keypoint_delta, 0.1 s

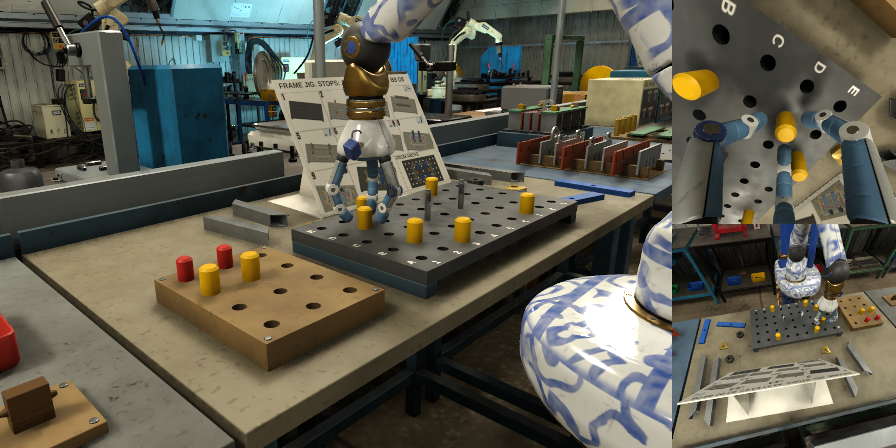R 44 232 822, 0 100 0, -70 0 72, 44, tips 0 -30 146, 26 16 146, -26 15 146. Base. Camera 298, -1 29 96, 100 2 0

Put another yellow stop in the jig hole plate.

R497477496503501497497501504t500499500i500500500m500500500
